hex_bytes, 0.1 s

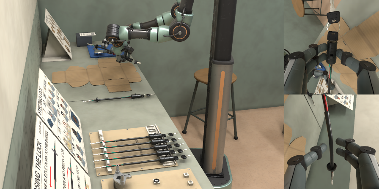R -201 615 2001, -54 20 -82, -1 -97 -23, 17, tips 0 -18 146, 12 16 147, -12 16 147. L -86 638 1916, 21 73 65, -50 65 -57, 15, tips 0 16 145, 12 -16 146, -12 -16 147. Base. Camera 804, 0 41 91, 100 -1 0

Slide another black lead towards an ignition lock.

800800800800800800EF88008268008007DF8008007E1800800800800800800800FF8800800800800800800800800800800800800
